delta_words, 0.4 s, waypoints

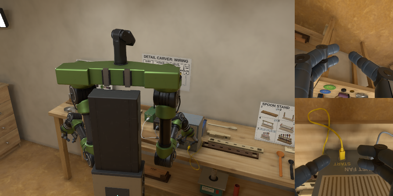R 275 1084 1570, 5 98 19, -95 -1 30, 40, tips 0 -29 130, 12 28 131, -12 28 131. L -538 1043 1574, 1 95 31, -100 0 4, 15, tips 0 17 145, 12 -16 146, -12 -16 146. Base. Camera 2030, 0 42 91, 100 0 0

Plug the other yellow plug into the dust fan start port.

R left 42 up 63 near 43 tipaway 10 open 25t500485512i500513511m500513511 L right 0 open 1t500500500i500500500m500500500 B500500500
